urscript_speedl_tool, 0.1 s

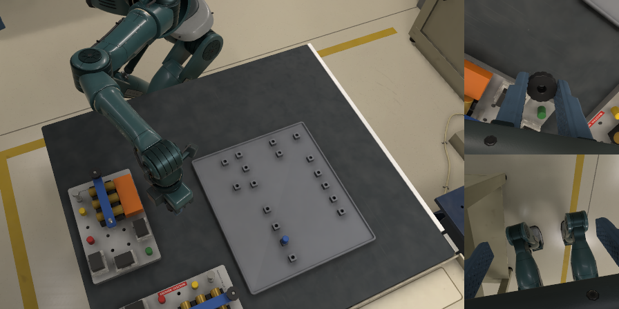R -601 806 889, 0 100 0, -63 0 77, 110. L -100 922 403, 1 100 -1, 68 -1 -74, 29. Base. Camera 1034, 4 86 51, 100 -4 0

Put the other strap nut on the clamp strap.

speedl(in_tool([0.000, 0.000, 0.000, 0.00, 0.00, 0.00]), a=5) # right
rq_move(0) # right
speedl(in_tool([-0.111, -0.087, -0.006, -0.01, 0.01, -0.73]), a=5) # left
rq_move(255) # left
set_base([0.000, 0.000, 0.00])
